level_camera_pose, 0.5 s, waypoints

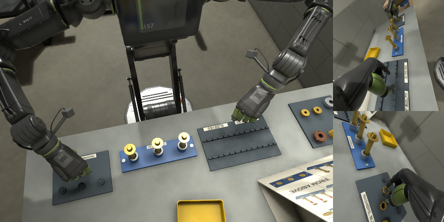R -265 722 167, 0 100 0, 77 0 -63, 10, tips 15 29 124, 15 63 126, 6 44 65, -10 42 58, -22 41 52. L 262 663 341, 0 100 0, 73 0 68, 19, tips 15 -23 124, 15 -71 125, 6 -43 74, -10 -40 65, -21 -39 60. Base. Camera 786, 1 88 47, 100 -1 0
R434681292500600500577500437010t500500500i500500500m500500500r500500500l500500500 L565666335500600500573500568019t500500500i500500500m500500500r500500500l500500500 B500500500

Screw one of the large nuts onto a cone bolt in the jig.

R449657298500600500592500462000t501508498i501492498m500500499 L566666335500600500573500568019
